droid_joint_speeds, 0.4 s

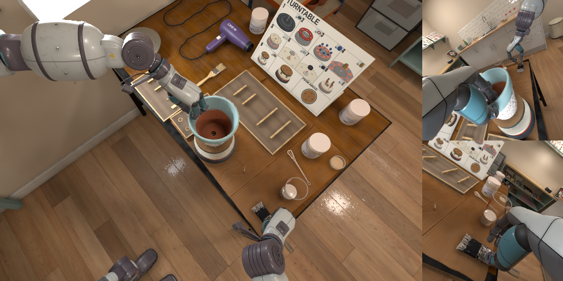R joints 69 50 -77 113 23 -71 76, 669 -173 821, 2 0 -100, 100 -10 2, 22, tips 21 37 153, 33 79 154, 9 79 154. L joints 99 64 -91 98 -64 45 132, 705 269 996, 6 -13 -99, -40 91 -14, 0, tips 22 -48 152, 34 -67 154, 9 -67 154. Torso joints 508. Base. Camera 513 -40 1695, 22 26 -94, 73 -68 -1

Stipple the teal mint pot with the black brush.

[-0.02, -0.01, 0.01, -0.04, 0.03, 0.04, -0.02, 0.61, 0.000, -0.032, 0.000, 0.000, 0.036, 0.000, 0.000, 0.036, 0.000, 0.00, 0.00, 0.00, 0.00, 0.00, 0.00, 0.00, 1.00, 0.000, 0.000, 0.000, 0.000, 0.000, 0.000, 0.000, 0.000, 0.000, 0.000, 0.000, 0.000, 0.000]
